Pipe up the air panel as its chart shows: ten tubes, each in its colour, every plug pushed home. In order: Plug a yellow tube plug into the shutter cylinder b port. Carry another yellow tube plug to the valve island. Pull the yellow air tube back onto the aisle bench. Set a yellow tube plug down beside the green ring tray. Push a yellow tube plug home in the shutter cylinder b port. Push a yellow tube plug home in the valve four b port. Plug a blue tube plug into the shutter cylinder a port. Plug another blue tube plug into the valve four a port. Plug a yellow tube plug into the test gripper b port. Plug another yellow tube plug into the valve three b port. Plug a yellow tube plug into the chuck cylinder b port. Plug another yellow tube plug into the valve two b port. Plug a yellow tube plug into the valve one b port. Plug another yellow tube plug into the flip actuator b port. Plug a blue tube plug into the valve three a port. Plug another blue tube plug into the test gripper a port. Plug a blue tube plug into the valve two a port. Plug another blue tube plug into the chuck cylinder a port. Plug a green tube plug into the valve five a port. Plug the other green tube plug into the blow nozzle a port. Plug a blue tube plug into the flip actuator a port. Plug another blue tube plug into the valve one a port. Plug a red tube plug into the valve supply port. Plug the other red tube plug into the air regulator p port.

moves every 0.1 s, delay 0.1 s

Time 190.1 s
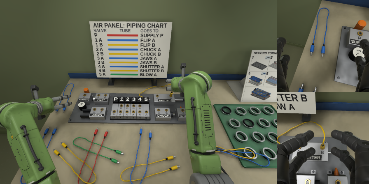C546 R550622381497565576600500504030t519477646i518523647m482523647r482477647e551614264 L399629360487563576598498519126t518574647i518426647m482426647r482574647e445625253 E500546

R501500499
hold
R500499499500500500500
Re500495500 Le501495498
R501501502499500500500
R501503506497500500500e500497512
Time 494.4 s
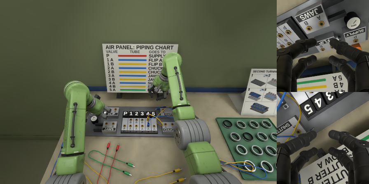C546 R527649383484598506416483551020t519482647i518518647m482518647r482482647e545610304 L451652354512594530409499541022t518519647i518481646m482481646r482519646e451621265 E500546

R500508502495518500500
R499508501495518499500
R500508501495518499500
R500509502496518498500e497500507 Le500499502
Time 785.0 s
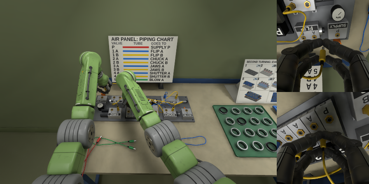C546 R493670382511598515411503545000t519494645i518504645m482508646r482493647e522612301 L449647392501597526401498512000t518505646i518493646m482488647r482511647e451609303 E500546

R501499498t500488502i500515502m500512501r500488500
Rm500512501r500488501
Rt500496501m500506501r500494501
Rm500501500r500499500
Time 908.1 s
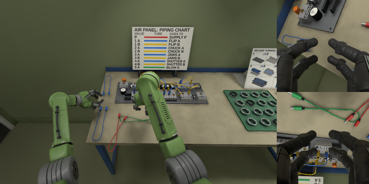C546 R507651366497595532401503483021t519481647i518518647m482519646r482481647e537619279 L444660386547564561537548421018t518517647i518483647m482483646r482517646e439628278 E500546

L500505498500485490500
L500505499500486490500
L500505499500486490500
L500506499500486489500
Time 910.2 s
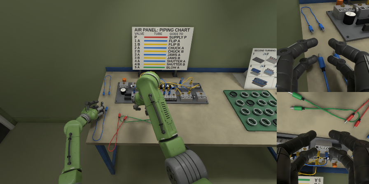C546 R507651367497595532401503483021t519481647i518518647m482519646r482481647e537619279 L440674389527536589596498471018t518517647i518483647m482483646r482517646e446639261 E500546

L500508498501500500500
L500507498
L501509498501500500500
L501507499
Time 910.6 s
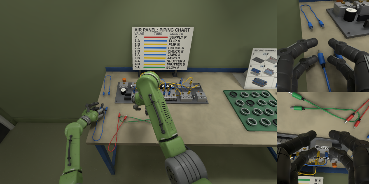C546 R507651367497595532401503483021t519481647i518518647m482519646r482481647e537619279 L440678388527535590596498471018t518517647i518483647m482483646r482517646e446641261 E500546

L501505498
hold
hold
hold
L500500500
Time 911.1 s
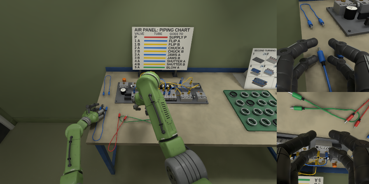C546 R507651367497595532401503483021t519481647i518518647m482519646r482481647e537619279 L440679388527534590596499471018t518517647i518483647m482483646r482517646e446642261 E500546

L499501500t500497500i500503500m500502500r500498500
Lt500495500i500505500m500504500r500496500
Lt500495500i500505500m500504500
Lt500495500i500505500m500504500r500495500
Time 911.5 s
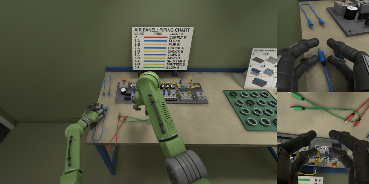C546 R507651367497595532401503483021t519481647i518518647m482519646r482481647e537619279 L440679388527534590596498471011t518513647i518486647m482485646r482516647e446642261 E500546

Lt500495500i500505500m500505500r500495500
Lt500495500i500505500r500494500
Lt500495500i500505500m500500499r500499500
Lt500499499i500502499m500503499r500496498
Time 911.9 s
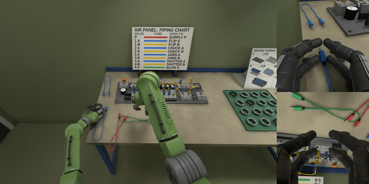C546 R507651367497595532401503483021t519481647i518518647m482519646r482481647e537619279 L440679388527534590596498471000t518507647i518492647m482488647r482514648e446642261 E500546

Lt500497498i500506497m500508497r500491496
hold
Lt500496498i500506497m500508497r500491497
hold
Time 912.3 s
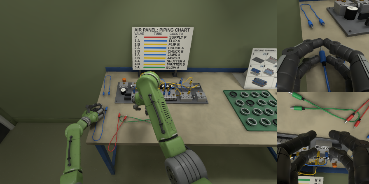C546 R507651367497595532401503483021t519481647i518518647m482519646r482481647e537619279 L440679388527534590596498471000t518506646i518493646m482489646r482514647e446642261 E500546

Li500505498
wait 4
L501500499
hold
L500499499
L500498499
L501497499
L501496499
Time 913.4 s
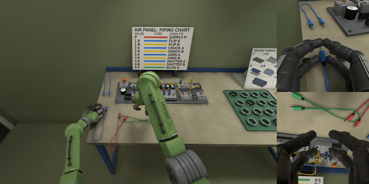C546 R507651367497595532401503483021t519481647i518518647m482519646r482481647e537619279 L440679388527535590596498471000t518506646i518494646m482488646r482513647e446641261 E500546

L501495499501501500500
L501494499
L501492499501500499500
L502489499502500499500
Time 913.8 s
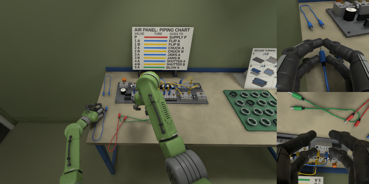C546 R507651366497595532401503483021t519481647i518518647m482519646r482481647e537619279 L440678388528534590596499471000t518506646i518494646m482488646r482513646e446641261 E500546

L502486498502501500500
L502483498503502500500
L502481498503503499500
L503477498504504498500
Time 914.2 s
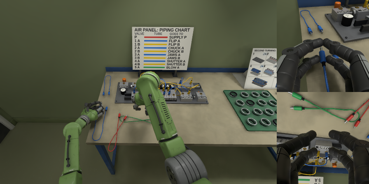C546 R507651366497595532401503483021t519481647i518518647m482519646r482481647e537619279 L441673388529531590595499470000t518506646i518494646m482488646r482513646e446641260 E500546

L503475498505504498500
L504473497507506498500
L504471495508507498500
L504469495509508497500
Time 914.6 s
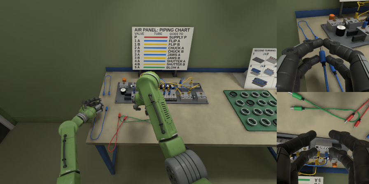C546 R507651367497595532401503483021t519481647i518518647m482519646r482481647e537619279 L442663387536524590593498463000t518506646i518494646m482488646r482513646e446641259 E500546

L505468495509510497500
L505466494510511496500
L505465493511512495500
L506464492512513494500
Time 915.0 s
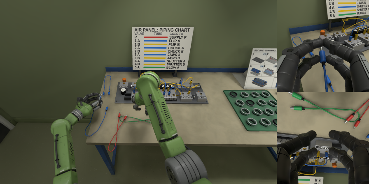C546 R507651367497595532401503483021t519481647i518518647m482519646r482481647e537619279 L444649384548511587588500452000t518506646i518494646m482488646r482513646e445640260 E500546

L506462493512513494500
L507462493511512493500
L508461494511512493500
L508460495511512492500
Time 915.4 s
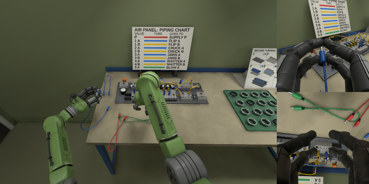C546 R507651367497595532401503483021t519481647i518518647m482519646r482481647e537619279 L446634380563493578578502437000t518506646i518494646m482488646r482513646e442640264 E500546

L508459496510511492500
L508459496509510492500
L509459496509510492500
L509460496509510491500
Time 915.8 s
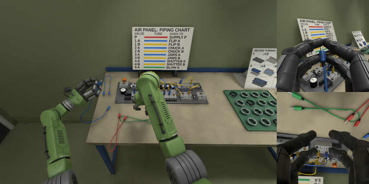C546 R507651366497595532401503483021t519481647i518518647m482519646r482481647e537619279 L449617378572475565568503426000t518506646i518494646m482488646r482513646e439637270 E500546

L509460496509509491500
L509460496508509491500
L510461497508509491500
L510462497507508491500
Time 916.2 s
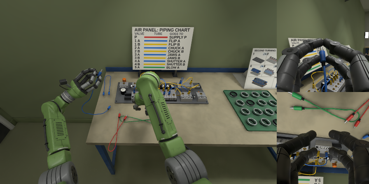C546 R507651366497595532401503483021t519481647i518518647m482519646r482481647e537619279 L451600376575458551558505418000t518506646i518494646m482488646r482513646e437635276 E500546

L509464497506508492500
L509465497506507492500
L509467497505507492500
L509469497505506492500
